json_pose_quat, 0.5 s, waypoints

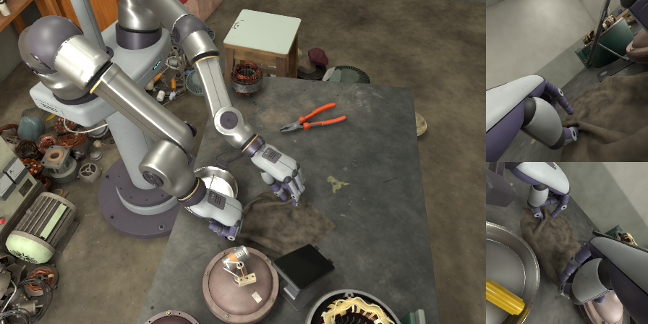R 654 -387 43, 4 -15 -99, 95 32 -1, 0, tips 17 43 136, 23 58 137, 6 33 83, -11 29 75. L 754 -222 25, 45 -7 -89, -88 14 -46, 6, tips 16 -32 137, 24 -71 138, 5 -37 99, -11 -30 88. Camera 876 -725 833, -28 54 -79, 90 44 -1
{"right": {"position": [0.654, -0.387, 0.043], "rotation": [0.058, 0.582, 0.809, -0.049], "gripper": 0.000, "thumb": [0.017, 0.043, 0.136], "index": [0.023, 0.058, 0.137], "middle": [0.006, 0.033, 0.083], "ring": [-0.011, 0.029, 0.075]}, "left": {"position": [0.754, -0.222, 0.025], "rotation": [0.152, -0.631, 0.740, -0.179], "gripper": 0.006, "thumb": [0.016, -0.032, 0.137], "index": [0.024, -0.071, 0.138], "middle": [0.005, -0.037, 0.099], "ring": [-0.011, -0.030, 0.088]}}

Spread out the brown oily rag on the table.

{"right": {"position": [0.654, -0.387, 0.042], "thumb": [0.017, 0.047, 0.135], "index": [0.023, 0.055, 0.136], "middle": [0.005, 0.033, 0.085]}, "left": {"position": [0.742, -0.211, 0.033], "rotation": [0.130, -0.625, 0.754, -0.154], "gripper": 0.008, "thumb": [0.017, -0.030, 0.137], "middle": [0.005, -0.036, 0.099], "ring": [-0.011, -0.031, 0.088]}}
